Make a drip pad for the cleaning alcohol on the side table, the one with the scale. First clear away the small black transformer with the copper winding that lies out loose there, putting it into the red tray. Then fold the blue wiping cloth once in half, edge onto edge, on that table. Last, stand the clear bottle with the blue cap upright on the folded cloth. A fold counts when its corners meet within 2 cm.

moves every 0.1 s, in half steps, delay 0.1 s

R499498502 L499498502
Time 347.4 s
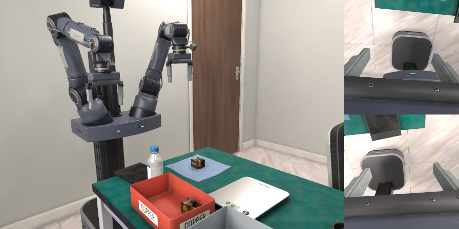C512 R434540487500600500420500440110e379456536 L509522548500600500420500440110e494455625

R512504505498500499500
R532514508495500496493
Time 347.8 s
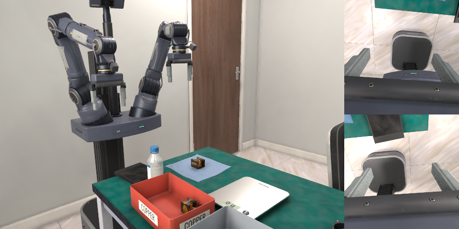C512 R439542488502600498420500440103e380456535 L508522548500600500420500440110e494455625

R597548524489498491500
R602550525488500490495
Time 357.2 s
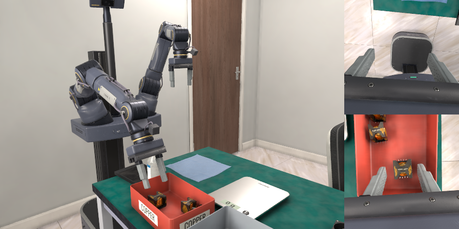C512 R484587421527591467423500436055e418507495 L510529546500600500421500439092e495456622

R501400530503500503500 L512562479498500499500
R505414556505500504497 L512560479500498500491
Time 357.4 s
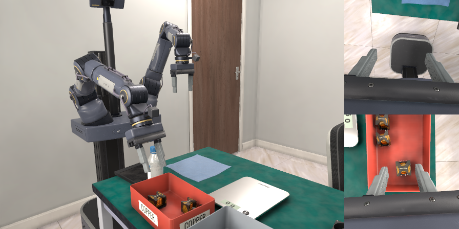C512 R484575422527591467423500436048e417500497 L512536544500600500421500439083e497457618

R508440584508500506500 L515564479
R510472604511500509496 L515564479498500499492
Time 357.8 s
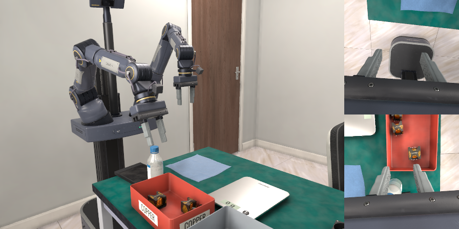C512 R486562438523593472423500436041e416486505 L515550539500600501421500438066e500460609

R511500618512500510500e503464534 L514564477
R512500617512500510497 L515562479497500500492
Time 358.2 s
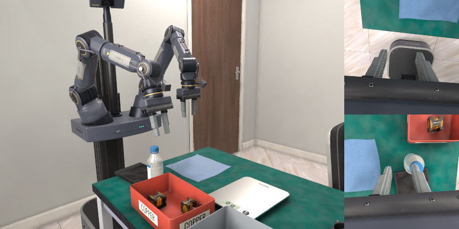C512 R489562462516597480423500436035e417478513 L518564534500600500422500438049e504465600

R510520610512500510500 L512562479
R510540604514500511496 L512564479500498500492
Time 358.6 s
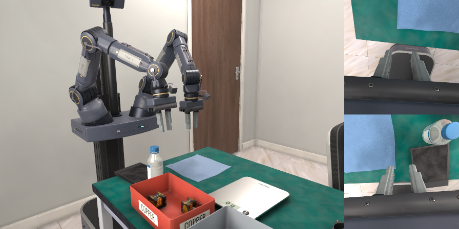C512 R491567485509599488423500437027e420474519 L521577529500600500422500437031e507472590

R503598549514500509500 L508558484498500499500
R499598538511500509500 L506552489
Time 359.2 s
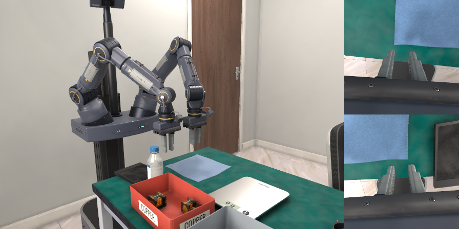C512 R492593499500600499423500437024e432486517 L523593525500600500423500437024e511481581

R499500502
L499498502
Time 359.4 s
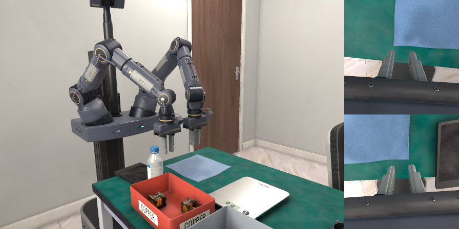C512 R492594499500600499423500437024e433486517 L523594525500600500423500437024e511482581

hold
hold
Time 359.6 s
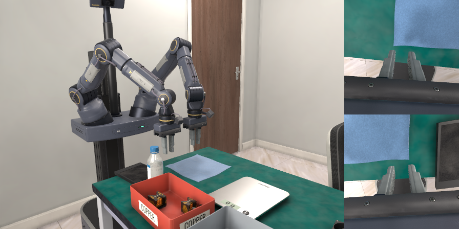C512 R492594499500600499423500437024e433486517 L523594525500600500423500437021e511482581

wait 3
L496496502
hold
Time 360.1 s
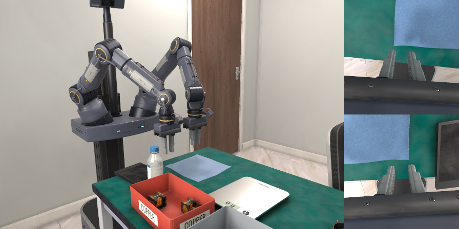C512 R492594499500600499423500437024e433486517 L523594525500600500423500437021e511482581

hold
hold
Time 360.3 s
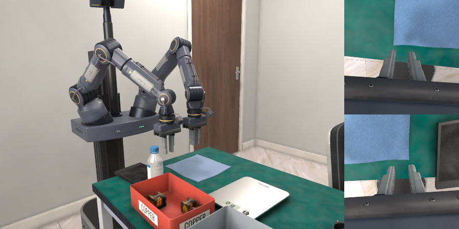C512 R492594499500600499423500437024e433486517 L523594525500600500423500437021e511481581

R499514502 L499516502
R499532502 L499532502
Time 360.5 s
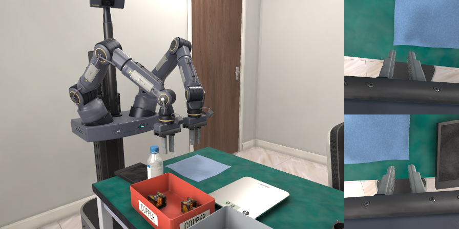C512 R492594499500600499423500437024e433486517 L523594525500600500423500437021e511481581

R499544502 L502544501
R499544502 L502544501
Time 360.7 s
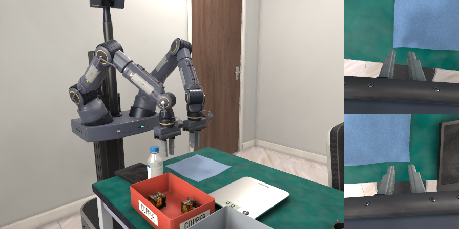C512 R492598499500600500423500437024e434488517 L523598525500600500423500437021e511483579

R499538502 L499536502
R499526502 L499524502
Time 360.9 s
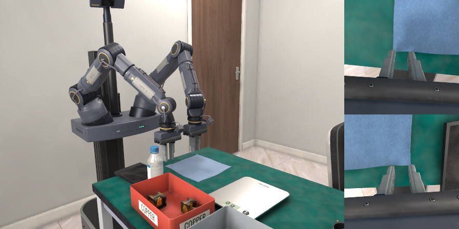C512 R492603499500600500423500437024e436491516 L523603525500600500423500437021e512486577

R499520502 L499520502
R497516500 L499518502
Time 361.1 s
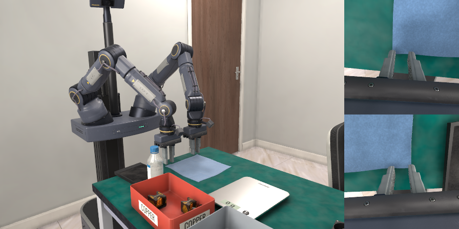C512 R492606499500600500423500437024e437493515 L523606525500600500423500437021e512488576

R497510500 L499510502
hold
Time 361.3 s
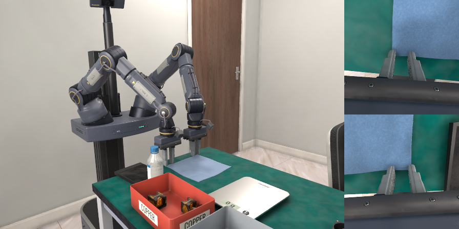C512 R492608499500600500423500437024e438494515 L523607525500600500423500437021e513489575

R500498500500500500497
R500498500500500500496
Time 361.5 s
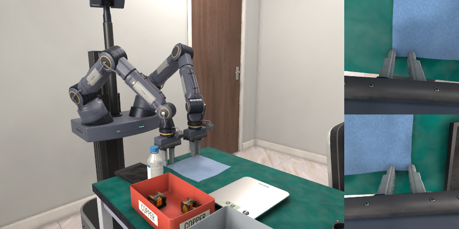C512 R492608499500600499423500437024e438494515 L523608525500600500423500437021e513489575

R499498502501500498508
hold
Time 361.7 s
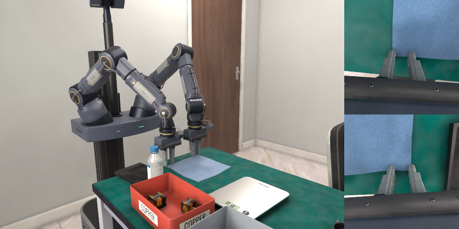C512 R492608499500600500423500437024e438494515 L523608525500600500423500437021e513489575

R499498502
hold
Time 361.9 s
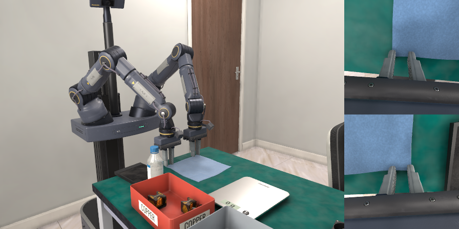C512 R492608499501600500423500437020e437494515 L523608525500600500423500437021e513489575

hold
hold
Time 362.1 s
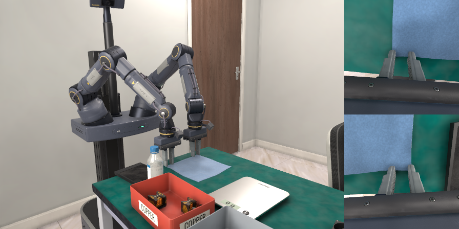C512 R492608499500600500423500437022e437494515 L523608525500600500423500437021e513489575

hold
R499500502 L500500500
R499502502 L500502500
R500504500 L499504502
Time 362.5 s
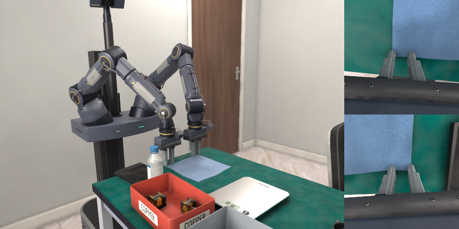C512 R492608499500600500423500437022e437494515 L524608525500600500423500437021e513489575

R499506502 L499506502
hold
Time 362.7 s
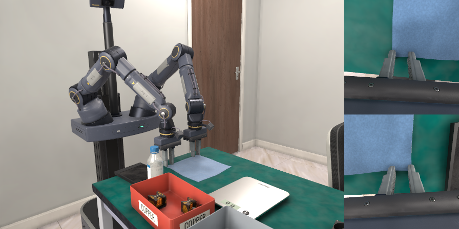C512 R492608499500600500423500437022e438494515 L523608525500600500423500437021e513490575

hold
R500506503502500501492 L496504499500500500492
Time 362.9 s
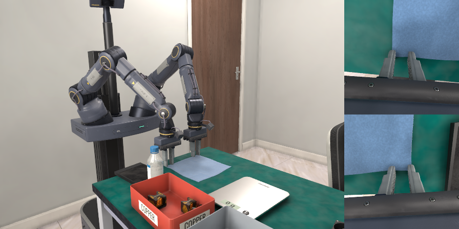C512 R492608499501600500423500437022e438494515 L523608525500600500423500437021e513490575

R503506505 L493504496
R505504507500500500500 L491504495
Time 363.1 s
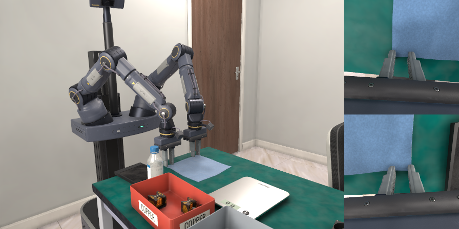C512 R492608499500600500423500437022e438495515 L523608525500600500423500437021e513490575

R505504507 L493504496500500500492
L497504500500500500494
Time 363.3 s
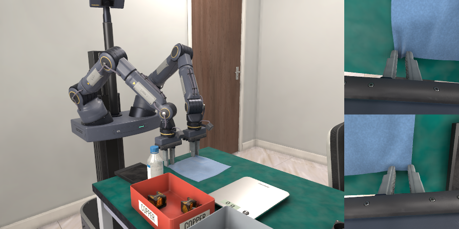C512 R493608500500600500423500437022e438495515 L523608524500600500423500437011e512490574

hold
L497504503500500500497
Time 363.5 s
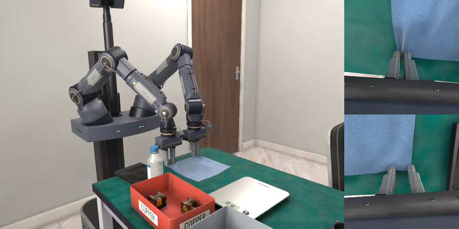C512 R493608500500600500423500437022e438495515 L522608524500600500423500437006e512490574

hold
R497504503500500500494
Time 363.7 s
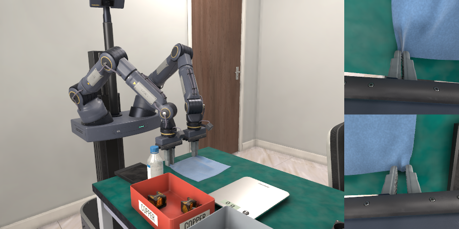C512 R493608500500600500423500437014e438495515 L522608524500600500423500437002e512490574

hold
R496504502502500501497 L497504503500500500497
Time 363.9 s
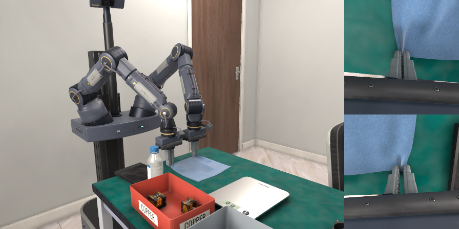C512 R494608500501600500423500437007e438495515 L522608524500600500423500437002e512490574

hold
R494504501499500502497
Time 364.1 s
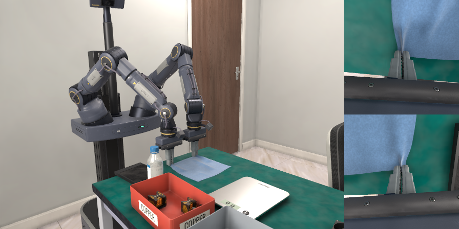C512 R494608500501600500423501437003e438495515 L522608524500600499423500437002e512490574

hold
hold
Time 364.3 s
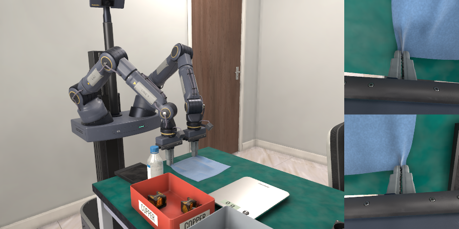C512 R494608500501600500423500437002e439495515 L522608524500600499423500437002e512490574

R497480500 L499480502
R497450500 L499450502
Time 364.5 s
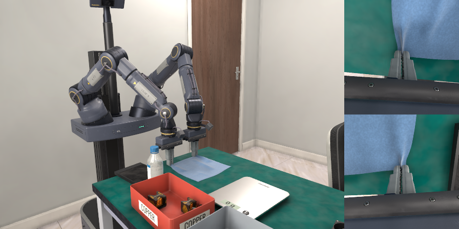C512 R493608500500600500423500437002e439495516 L522608524500600499423500437002e512490574

R497416500 L499416502503500500500
R496398502502502501500 L497396503
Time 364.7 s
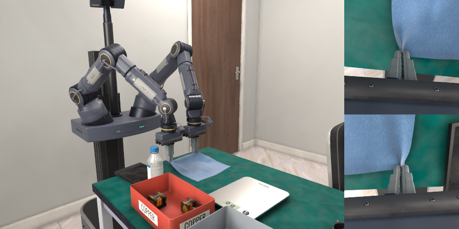C512 R494603500500600500423500437002e437492516 L523603524500600499423500437002e512487576

R495388506 L495388506
R490388512 L491390511
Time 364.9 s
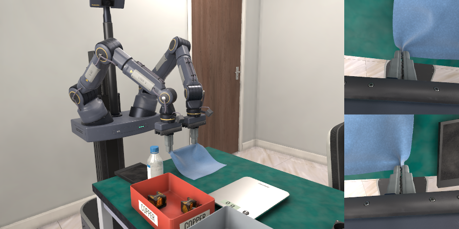C512 R493590500500600500422500437002e433486518 L522589524500600500423500437002e510481581

R485390518 L486390517
R479396522 L481394523
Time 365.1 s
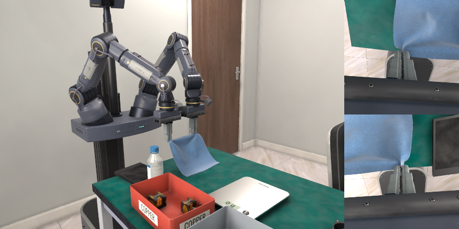C512 R492578502500600500422500437002e429480520 L521578525500600500423500437002e507475586

R479404522 L481402523
R485420518 L483420520
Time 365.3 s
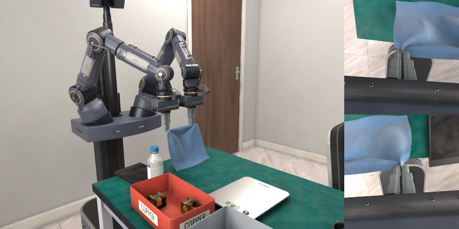C512 R490567504500600500422500437002e424474523 L519567528500600500422500437002e505469592

R495462506 L495462506
R506506492 L506504492
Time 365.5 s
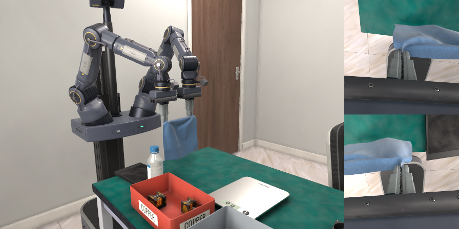C512 R489559506500600500422500437002e420470526 L518559529500600500423500437002e503465597

R518538476 L519538477
R527554465 L528554466
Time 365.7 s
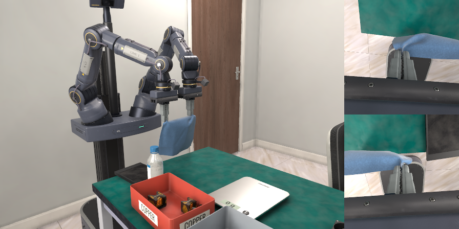C512 R490562504499600501422500437002e421470525 L519561528500600501423500437002e503466596

R533556457 L535556461
R538554454 L538554454
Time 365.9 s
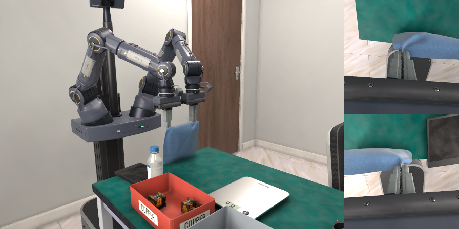C512 R494568500499600501422500437002e425475523 L522568524500600501423500437002e505470591

R538550451 L540550452
R538550451 L541550451
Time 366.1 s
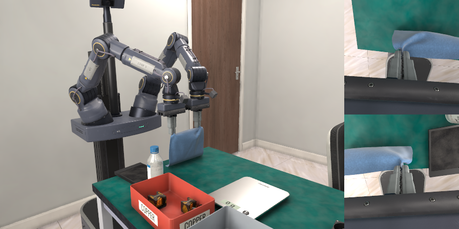C512 R498573495499600501422500437002e430481520 L527573518499600501423500437002e507475585

R539550449 L541550451
R538550451 L540550452
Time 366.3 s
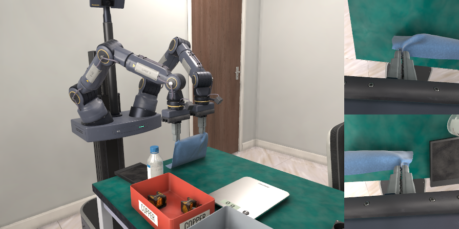C512 R502579489499600501422500437002e435488518 L531579513499600501423500437002e509481580

R533548457 L534548458
R524546468 L526544469
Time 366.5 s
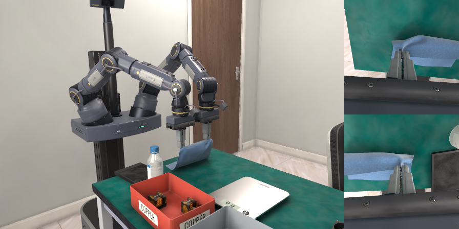C512 R506585484499600501422500437002e439496516 L535584508499600501423500437002e511488575

R501540498 L501538498
R477536528 L477536528
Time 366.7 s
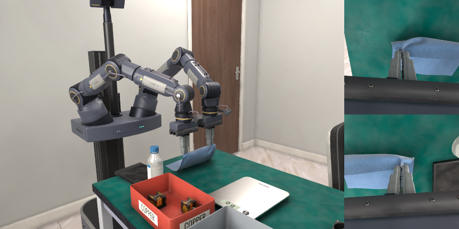C512 R509589481499600501422500437002e443502515 L538589505500600501423500437002e513494571

R462530546 L463532547
R458532551e480470499 L458532551
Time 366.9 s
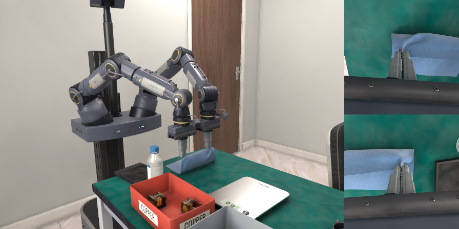C512 R506593485500600500422500437002e442501515 L535593509500600501423500437002e513494571

R463528545 L463528545
R468522536 L469522537
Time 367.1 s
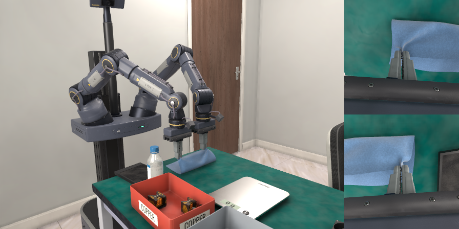C512 R501597490500600500422500437002e440497515 L530597514500600501423500437002e512491573

R481512520 L482512522
hold
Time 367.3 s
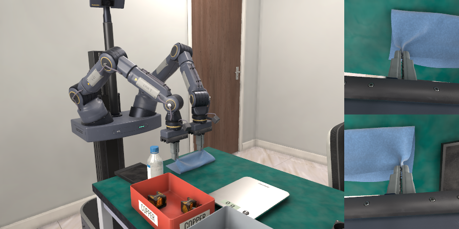C512 R499599494500600500422500437002e438495515 L528599517500600501423500437002e512489574

hold
R499498502
